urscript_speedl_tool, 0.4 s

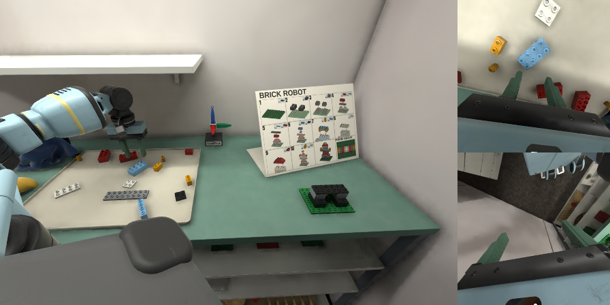R 307 97 -231, 0 100 0, -66 0 75, 110. L -349 369 538, 0 100 -1, -99 0 -12, 46. Base. Head 48 34. Camera 423, 0 56 83, 100 0 0

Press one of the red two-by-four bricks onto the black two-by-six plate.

speedl(in_tool([0.000, 0.000, 0.000, 0.00, 0.00, 0.00]), a=5) # right
rq_move(0) # right
speedl(in_tool([-0.112, 0.258, 0.001, -0.01, -0.01, -0.49]), a=5) # left
rq_move(149) # left
set_base([0.000, 0.000, 0.000])
set_head([0.00, 0.00])
